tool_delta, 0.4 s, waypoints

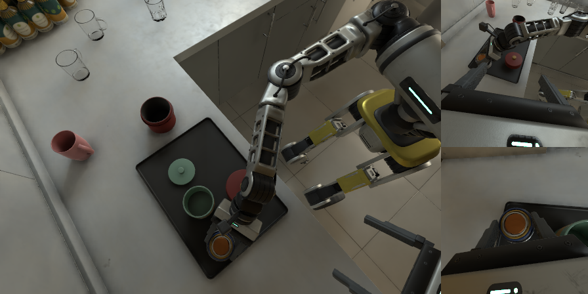R -1 624 -43, -39 68 -62, -84 0 54, 68. L 243 427 -33, -64 55 53, 67 7 74, 110. Camera 1505, 0 94 35, 100 1 0

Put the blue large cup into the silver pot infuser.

R498502500500500500528 L500500500
